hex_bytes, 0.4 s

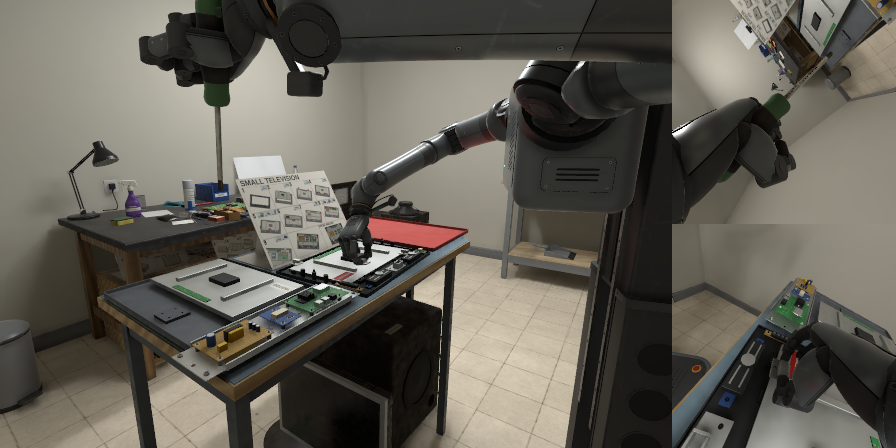R 66 325 955, 17 97 -15, -63 -1 -78, 10, tips 17 27 108, 25 63 109, 6 44 65, -13 41 59. L -193 -83 396, -99 12 -12, 10 -13 -99, 0, tips 23 -35 94, 25 -44 66, 6 -38 66, -13 -38 60. Base. Camera 370, 0 22 98, 100 1 0

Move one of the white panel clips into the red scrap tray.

8013CC7E47E877285AEFC800800800800800800800800800800800800800800800800800800FFF800800800800800800800800800800800800800800800
